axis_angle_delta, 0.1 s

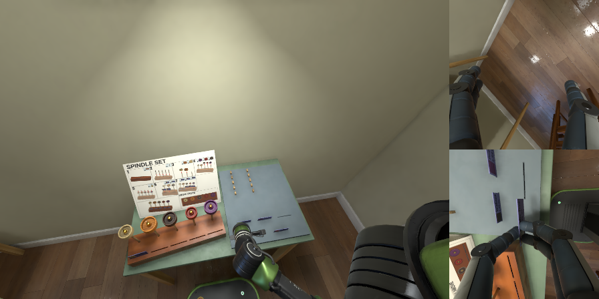R 317 -122 900, 21 -13 -97, -98 -7 -21, 0, tips 0 -12 146, 12 2 142, -12 2 142. L 112 749 827, 30 29 -91, -71 -57 -42, 126, tips 0 75 145, 12 -74 147, -12 -74 147. Base. Head -9 49. Camera 108 -11 1717, 65 -10 -75, -15 -99 0

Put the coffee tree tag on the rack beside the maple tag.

right position: -0.4 5.8 0.6; rotation: 0.44 0.04 0.90 1.2; thumb: 0.0 0.9 -0.4; index: 0.0 -0.5 -0.2; middle: 0.0 -0.5 -0.2
left position: 0.0 0.0 0.0; rotation: -0.94 -0.34 -0.10 0.1
